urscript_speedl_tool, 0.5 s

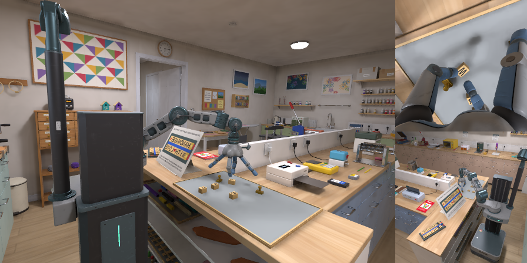R 192 346 1015, 0 100 0, -44 0 -90, 25, tips 0 -22 157, 124 0 138, 0 22 157, -124 0 138. Base. Camera 417, 0 13 99, 100 -3 0

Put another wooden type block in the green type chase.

speedl(in_tool([0.008, 0.000, 0.059, 0.00, 0.00, 0.00]), a=5)
rq_move(215)
set_thumb([0.000, 0.000, 0.000])
set_index([0.000, 0.000, 0.000])
set_middle([0.000, 0.000, 0.000])
set_ring([0.000, 0.000, 0.000])
set_base([0.000, 0.000, 0.000])
